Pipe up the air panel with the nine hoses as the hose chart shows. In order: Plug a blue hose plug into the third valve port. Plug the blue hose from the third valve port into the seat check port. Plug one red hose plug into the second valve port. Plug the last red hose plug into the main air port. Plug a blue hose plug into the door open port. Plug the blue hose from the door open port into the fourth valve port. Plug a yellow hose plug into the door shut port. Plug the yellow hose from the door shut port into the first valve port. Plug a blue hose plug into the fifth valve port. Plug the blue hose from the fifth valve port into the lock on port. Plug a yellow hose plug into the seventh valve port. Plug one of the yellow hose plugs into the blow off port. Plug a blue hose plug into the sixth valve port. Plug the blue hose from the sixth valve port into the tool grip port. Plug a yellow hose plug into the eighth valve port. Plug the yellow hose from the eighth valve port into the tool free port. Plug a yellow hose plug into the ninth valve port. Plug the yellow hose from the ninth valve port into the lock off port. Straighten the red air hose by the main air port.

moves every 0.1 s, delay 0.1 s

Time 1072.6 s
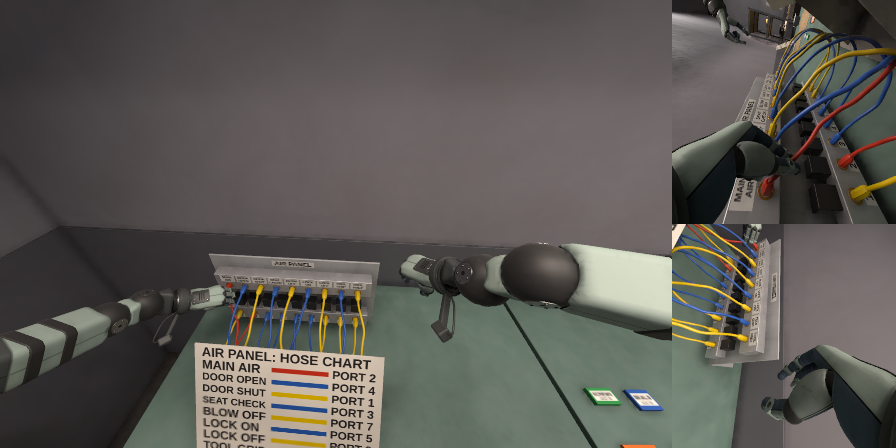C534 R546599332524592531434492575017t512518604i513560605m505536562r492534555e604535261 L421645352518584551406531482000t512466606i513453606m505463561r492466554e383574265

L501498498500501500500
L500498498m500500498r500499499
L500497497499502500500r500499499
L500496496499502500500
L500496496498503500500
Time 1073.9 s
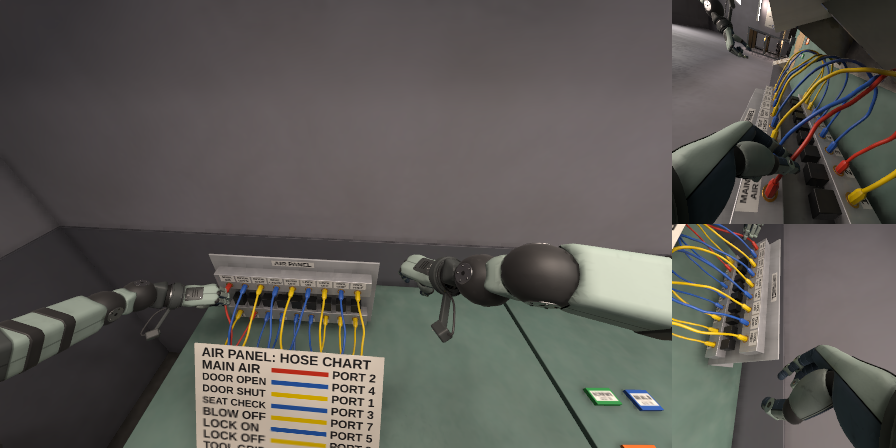C534 R546599332524592531434492575017t512518604i513560605m505536562r492534555e604535261 L419642349523588542405529492000t512465606i513453607m505463558r492465551e384571267

L498495497498504500500
L498495497498504501500
L498495497497504501500
L498495498497504500500
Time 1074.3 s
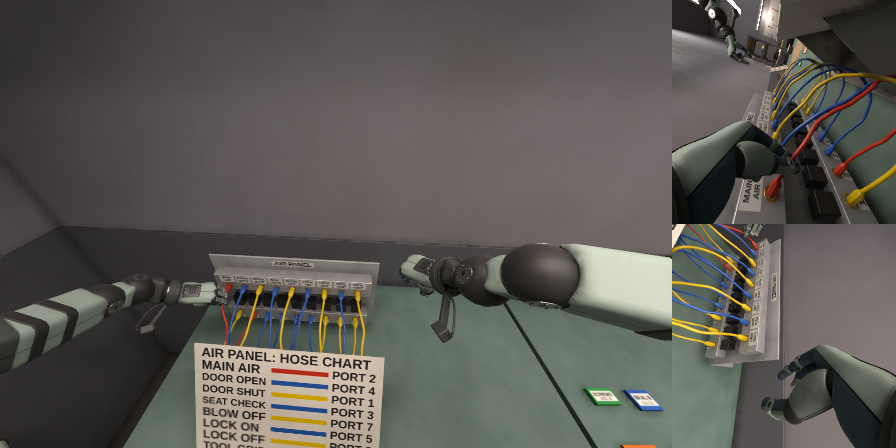C534 R546599332524592531434492575017t512518604i513560605m505536562r492534555e604535261 L418640348525589537404528496000t512465606i513453607m505463558r492465551e385569269

L497496498498504500500
L498495498498504501500
L498496498498503501500
L499497498499502500500
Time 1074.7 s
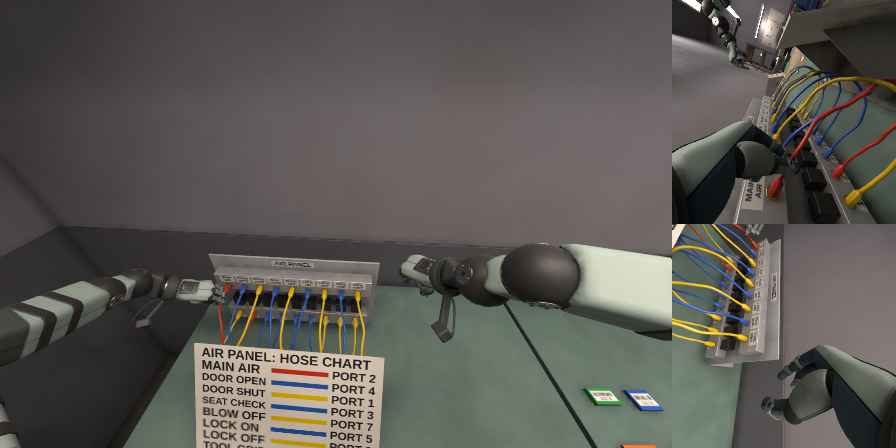C534 R546599332524592531434492575017t512518604i513560605m505536562r492534555e604535261 L417639348527591532404528501000t512465606i513453607m505463558r492465551e387568272

L500497498499502500500
L500497498
hold
hold
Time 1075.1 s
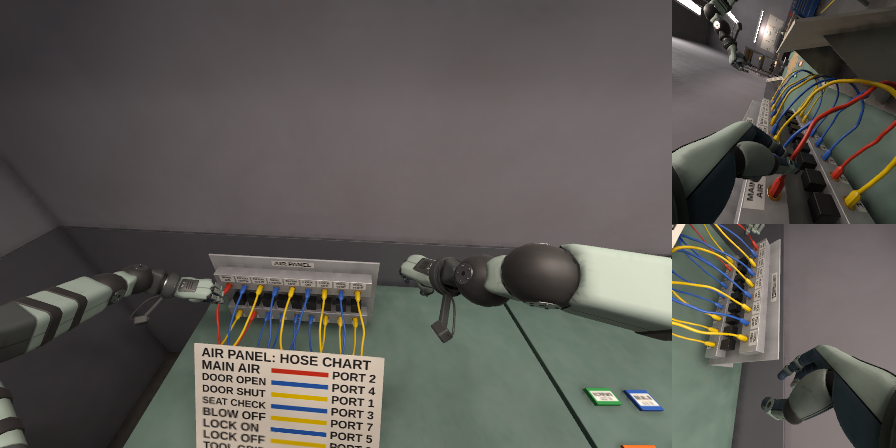C534 R546599332524592531434492575017t512518604i513560605m505536562r492534555e604535261 L416639348527591530404528503000t512465606i513453607m505463558r492465551e387568273

Lt501490497
Lt501498499i501502499m500501501r500500501
Lt500510499i499492499m500500502r500501503
Lt500516499i499487499m500500504r500501504
Lt500517498i499486498m500500502
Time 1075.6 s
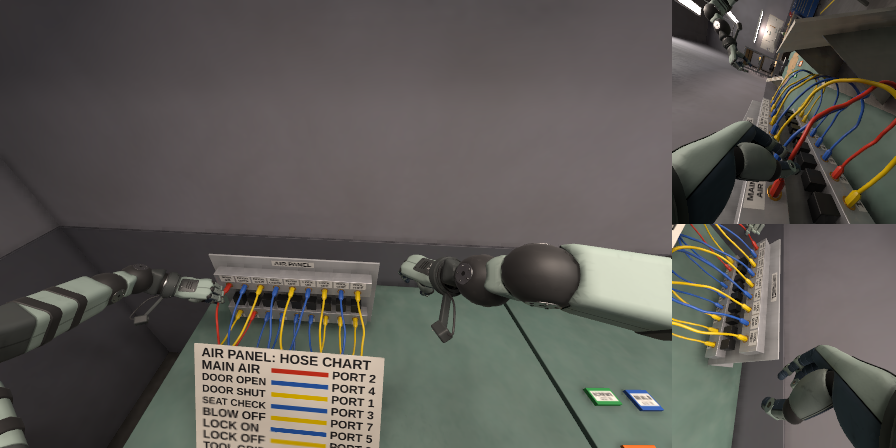C534 R546599332524592531434492575017t512518604i513560605m505536562r492534555e604535261 L416639348527591530404528503000t512468605i513450606m505463559r492466553e387568273

Lt500511499i500489499m500500502
Li500495499m500500501
Li500500501
L501499499m500500501
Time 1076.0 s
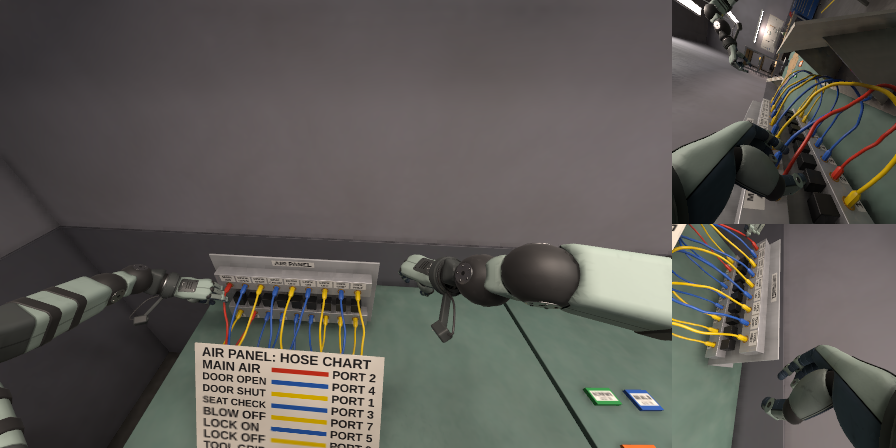C534 R546599332524592531434492575017t512518604i513560605m505536562r492534555e604535261 L416638348527591530404528503019t512482604i513437605m505463562r492466555e387568274

hold
hold
L499494496
L497488494t500504500i500496499
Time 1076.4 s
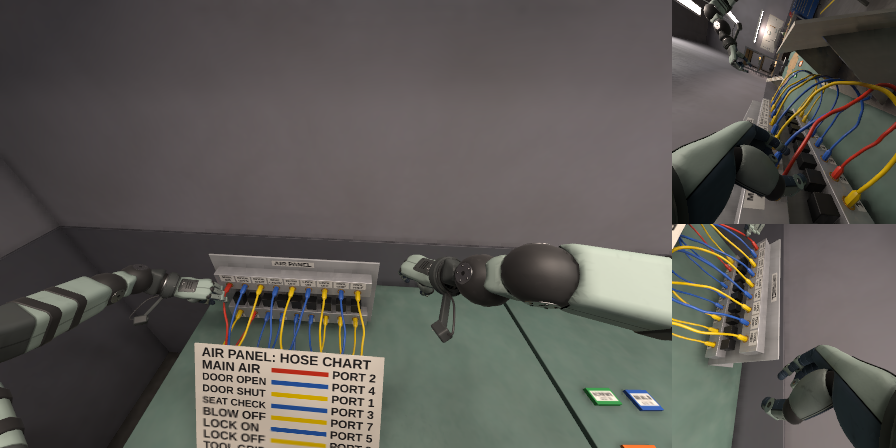C534 R546599332524592531434492575017t512518604i513560605m505536562r492534555e604535261 L416638348527591530404528503019t512482604i513439606m505463562r492466555e387568273

L495481493t500507500i500493499
L495477492t500509500i500491500
L497474492500496501500
L500472493500492502500
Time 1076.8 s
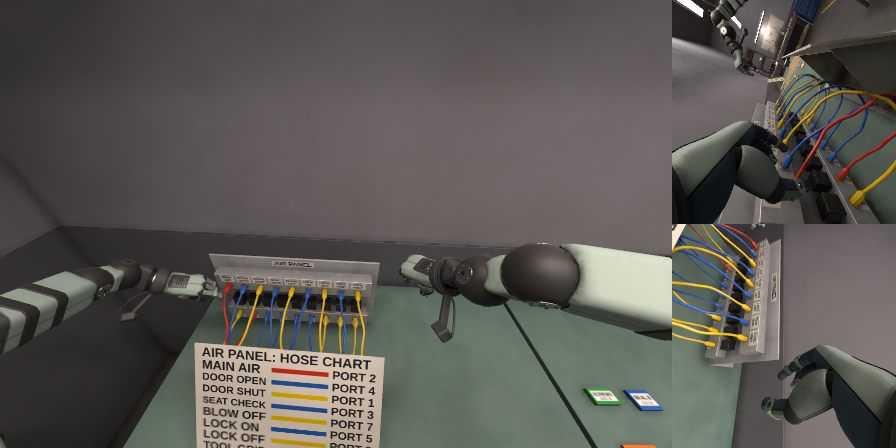C534 R546599332524592531434492575017t512518604i513560605m505536562r492534555e604535261 L414629345526591531404527501031t512490604i513431605m505463562r492466555e385563268

L502472494500490503500
L503473494500489504500
L505474494500488504500
L506475495501487504500e493498480
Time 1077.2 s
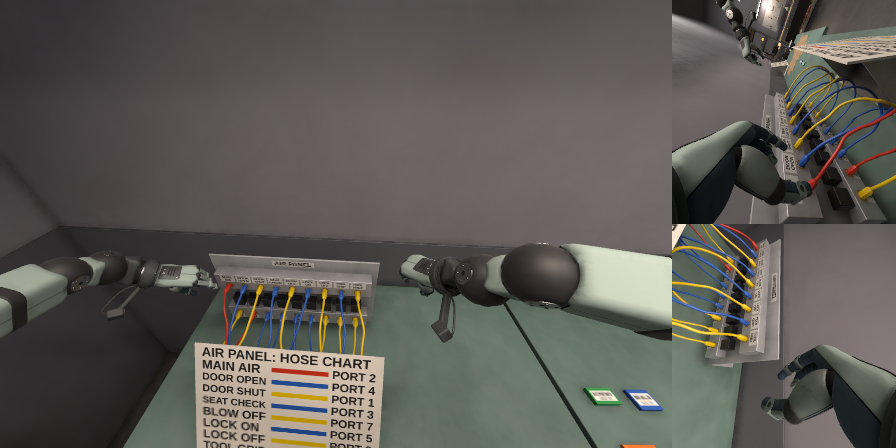C534 R546599332524592531434492575017t512518604i513560605m505536562r492534555e604535261 L414620344518592534404523488032t512491604i513430606m505463562r492466555e383559261

Re501502504 L508476496501487504500e492507483
L509477496500488504500e492521489
L510478496500488504500
L510479495500487504500
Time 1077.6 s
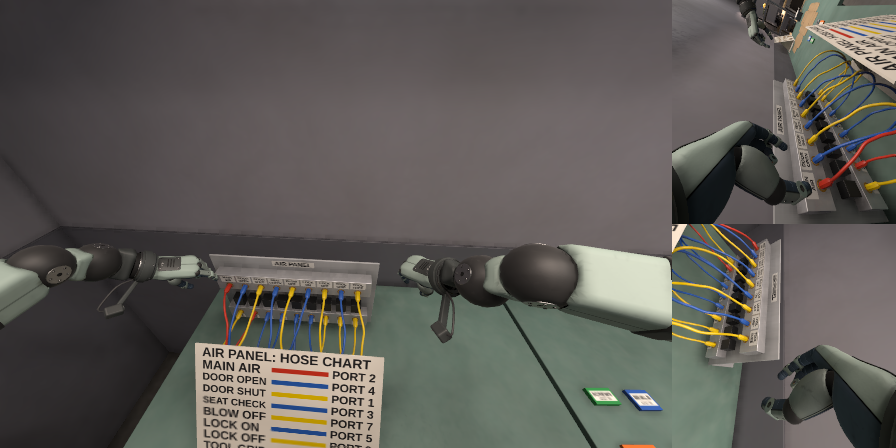C534 R546599332524592531434492575017t512518604i513560605m505536562r492534555e605536262 L417610343506593537406518470033t512491604i513430606m505463562r492466555e380562253

L513480495501487504500
L516484495500488504500
L519485495500488504500e502493503
L520487496500488504500
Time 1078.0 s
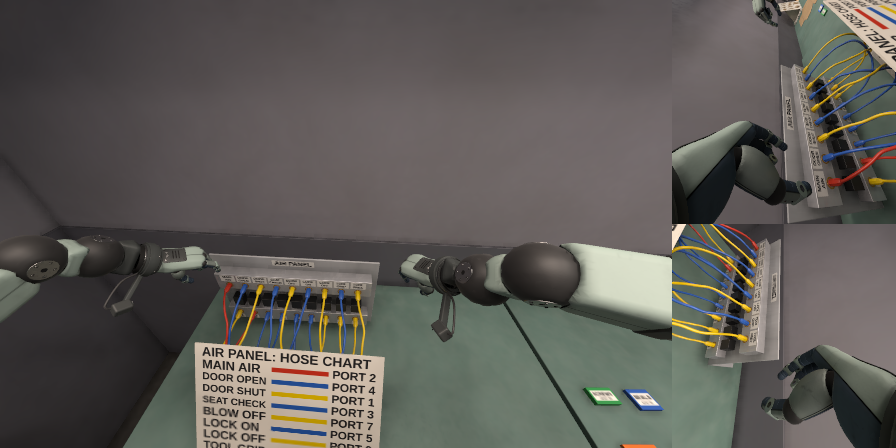C534 R546599332524592531434492575017t512518604i513560605m505536562r492534555e605536262 L423602342492593537414512451033t512491604i513430606m505463562r492466555e379566252

L520490496501489503500e503489507
L518492497501491503500
L514496497500493502500e504490507
L511497498500496501500
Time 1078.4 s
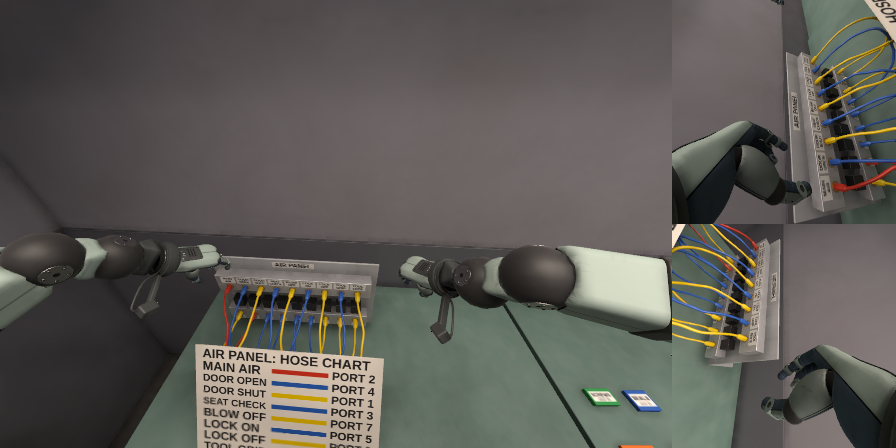C534 R546601332524592531434492575017t512518604i513560605m505536562r492534555e605536262 L429600341484592536420509441033t512491604i513430606m505463562r492466555e380563254

L507498498500498500500
hold
hold
hold
hold
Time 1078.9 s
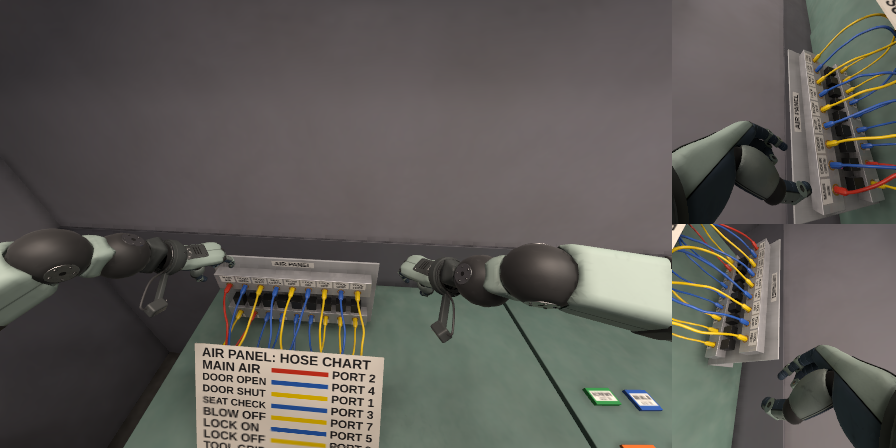C534 R546600332524592531434492575017t512518604i513560605m505536562r492534555e605536262 L431599341482592535422509438033t512491604i513430606m505463562r492466555e381561255

R502498497t500497500i500503500 L501497497t500502500i500499500
R504496496t500494500i500506500 L501495496t500505500i500495500
R506493494t500491500i500509500 L500493494t500508500i500492500e500503501
R508492492t500489500i499511500 L500492493t500511500i500489500
R508492492t500488500i499512500 L500492493t500512500i500489499
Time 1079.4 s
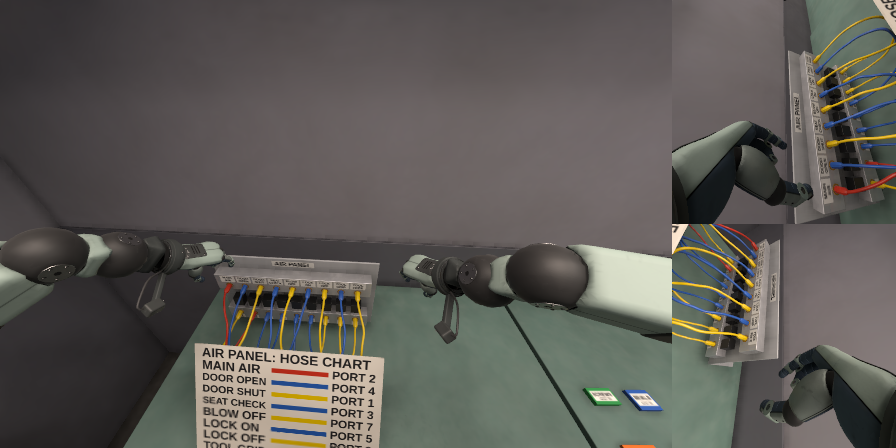C534 R547598331524592531434492575024t512514604i513565605m505536562r492534555e606536260 L431597340483592536422509438039t512495604i513425606m505463562r492466555e381561255

R508492492t500488500i500512500 L500491493t500512499i500489498
R506494494t500488500i500511500 L500493494e500502502
R505495495t501488499i501511499 L501495496
R503497497t500490499i500509499 L500497498
